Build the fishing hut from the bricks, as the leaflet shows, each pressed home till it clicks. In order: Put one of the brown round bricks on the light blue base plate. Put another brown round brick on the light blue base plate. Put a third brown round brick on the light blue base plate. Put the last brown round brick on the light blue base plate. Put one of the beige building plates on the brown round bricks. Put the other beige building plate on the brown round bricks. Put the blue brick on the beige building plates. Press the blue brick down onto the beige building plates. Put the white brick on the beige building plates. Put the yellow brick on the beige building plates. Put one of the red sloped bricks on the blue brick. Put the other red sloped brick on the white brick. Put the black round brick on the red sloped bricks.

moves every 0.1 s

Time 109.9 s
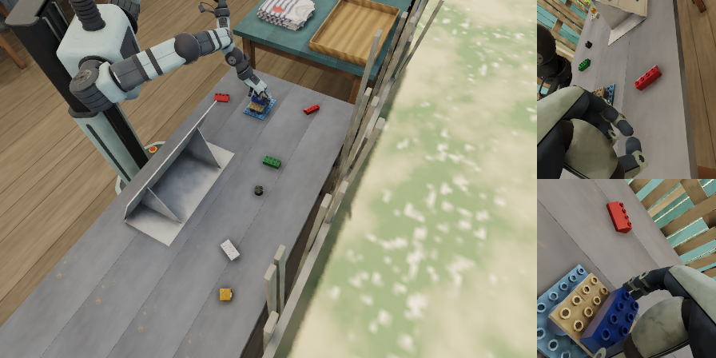C559 R493723487501600500589499455079t513493604i520585605m505585605r492534551e438642453 L453704545500600500482500598000t515469590i515452592m506464562r492466555e403605566

Rr500500504
Rr500500503
Rt500502500i500498500m500498500r500500502
Rt500505500i500495500m500494500
R499500499i500495500r500500501
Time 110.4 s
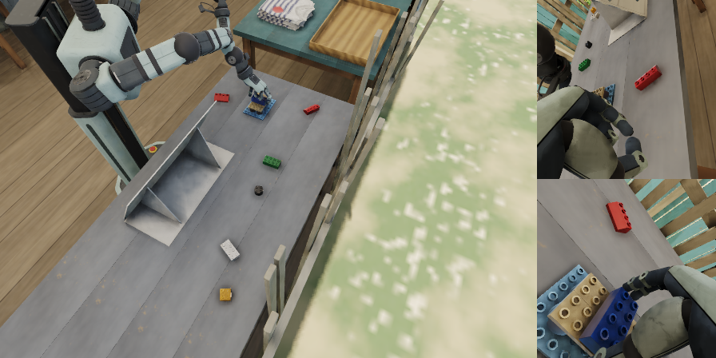C559 R493723487501600500589500455074t513496605i520583605m505583605r492534555e438642453 L453704545500600500482500598000t515469590i515452592m506464562r492466555e403605566

Rt500504500i500496500m500494500
Rt500504500i500495500m500495500
Rt500505500m500495500
Ri500496500m500495500
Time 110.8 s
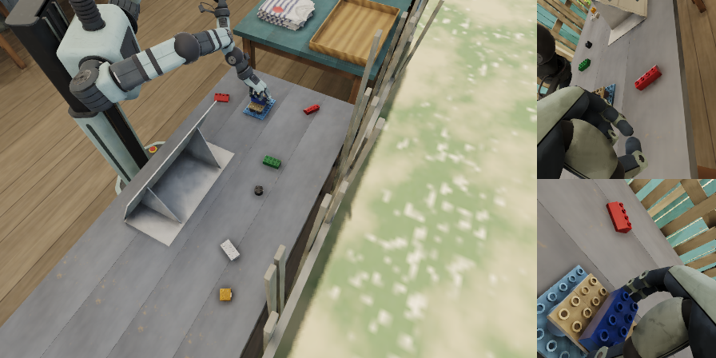C559 R493723487501600500589500455062t513501605i520576605m505576605r492534555e438642453 L453704545500600500482500598000t515469590i515452592m506464562r492466555e403605566

Rt500504500i500496500m500498500
Rt500499500i500495500m500500501
R499500499t500506500i500498500m500497500
Rt500519499i499493500m500491499r500500498
Rt502532497i499487500m500485498
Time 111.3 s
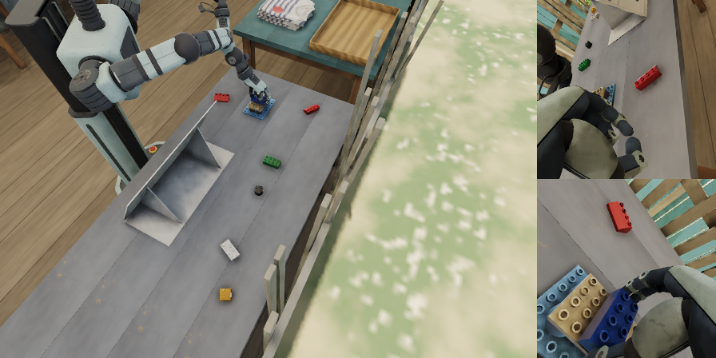C559 R493723487501600500589500455059t513503604i520574605m505575605r492534555e438642453 L453704545500600500482500598000t515469590i515452592m506464562r492466555e403605566

Rt502534495i499485499m500484497r500500497
Rt502534495i499483499m499482497
R500500499t502534494r500500498
Rr500500498
Rr500500498
hold
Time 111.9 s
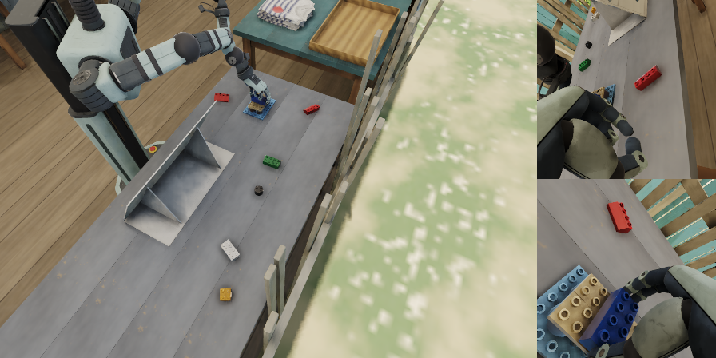C559 R493723487500600500589500455057t513504605i520574605m505574605r492534551e438642453 L453704545500600500482500598000t515469590i515452592m506464562r492466555e403605566

Rr500500498
R499501499
R499505499
R499509499r500501498
R498513499
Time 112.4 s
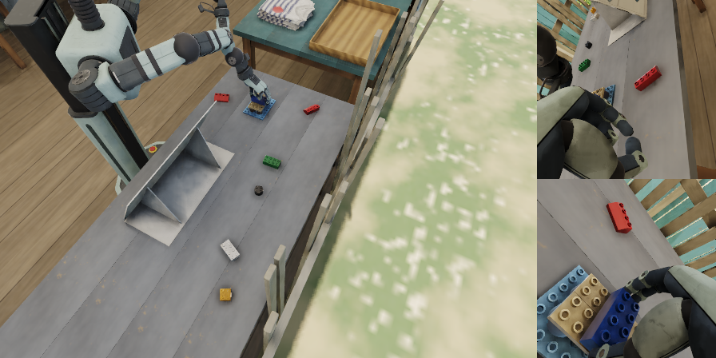C559 R493724487501600500589499455057t512504605i520574605m505574605r492534548e438643453 L452704545500600500482500598000t515469590i515452592m506464562r492466555e403605566

R499517499
R499516499
Rm500484497r500501499
R498506499
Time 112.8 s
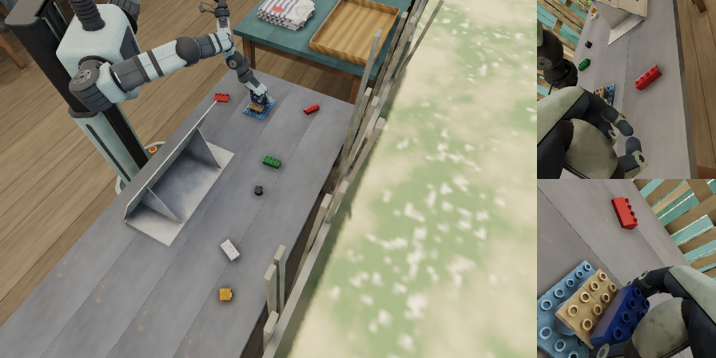C559 R493727487501600500589499455056t512504604i520573605m505573605r492535547e438645454 L453704545500600500482500598000t515469590i515452592m506464562r492466555e404605566

hold
Rt502525497i499488499m500488498
R498502499t500509500i500496500m500495500
R498500499t499500500i500499500m500499500
Rt500499500i500500501m500499500
Ri500500501m499500500
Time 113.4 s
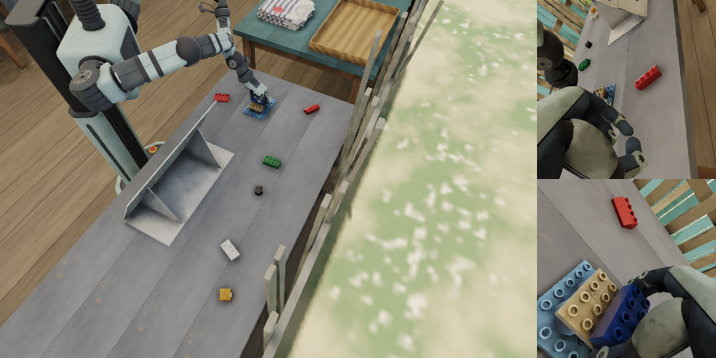C559 R493727487501600500589499455061t512501604i520575606m505575605r492536547e438645454 L453704545500600500482500598000t515469590i515452592m506464562r492466555e403605566

R499500499i500501500
R499499499t500499500i500502500m500502500
R499495499t500494500i500506499m500506500r500499503
R498492499t500491500i500509500m501511500r500498505
R498490500t500493500m501509500r500498505
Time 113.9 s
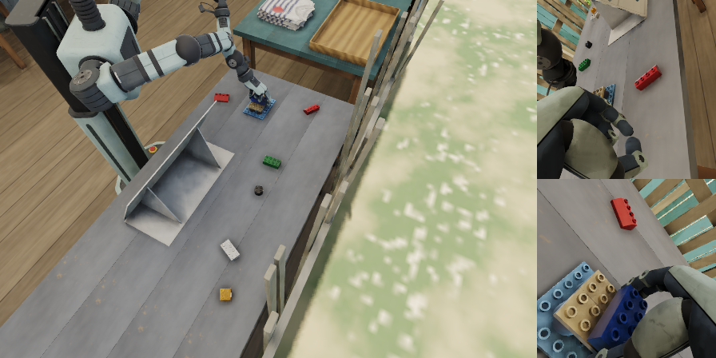C559 R493726487501600500589500455072t512496604i520581606m505581605r492534549e438644454 L453704545500600500482500598000t515469590i515452592m506464562r492466555e403605566

R498489500t501504500i500497500m501497500r500499506
Rt501506500i500496500m500495500
hold
R499501499t500504500i500498499m500496500
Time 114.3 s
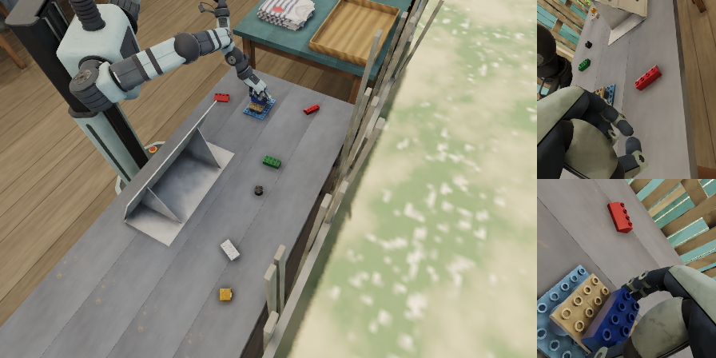C559 R493723487501600500589500455068t513499604i520580606m505580605r492533555e437642454 L453704545500600500482500598000t515469590i515452592m506464562r492466555e403605566

Rt500505500i500497500m500495500
Rt500506500i500496500m500495500
Rt500505500i500495500m500495500
Rt499500500m500501500
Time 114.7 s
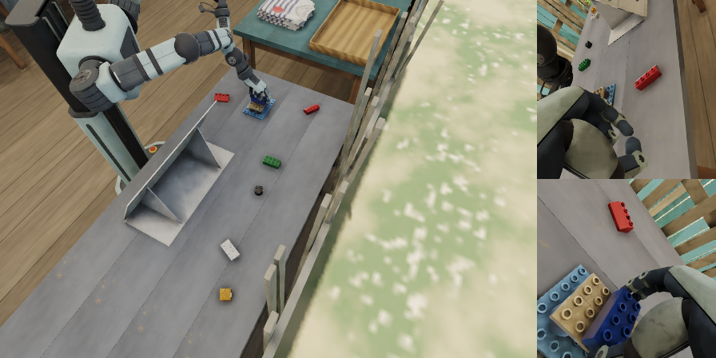C559 R493724487501600500589500455061t513503604i520576605m505576605r492533555e437643454 L453704545500600500482500598000t515469590i515452592m506464562r492466555e403605566

Rt500506500i500499500m500498500
Rt501519499i499494500m500492499r500501499
Rt502531496i499488500m500486498r500500497
Rt502534495i499484500m500483498
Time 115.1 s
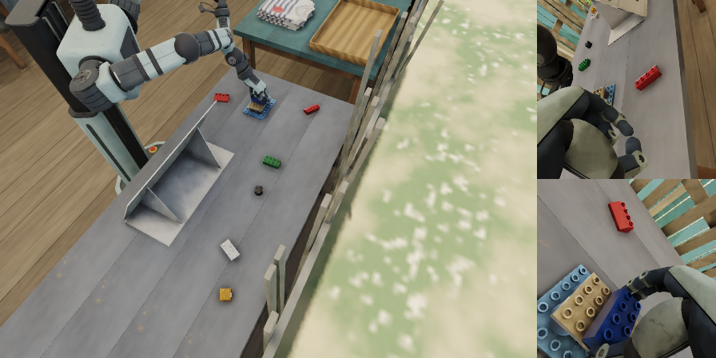C559 R493724487501600500589500455058t513505604i520576605m505576605r492534553e437643454 L453704545500600500482500598000t515469590i515452592m506464562r492466555e403605566

Rt502534494i499482499m500482497r500500498
R499500499r500500498
R498505499m499482497r500500498
R498510499r500500498
R498515499
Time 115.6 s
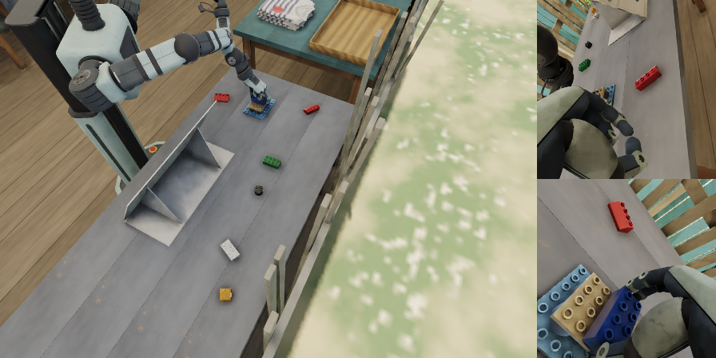C559 R493724487501600500589499455057t513505605i520575605m505575605r492534551e437643454 L452704545500600500482500598000t515469590i515452592m506464562r492466555e403605566

R498520499r500500498
R498519499
hold
Rt502533493r500501499
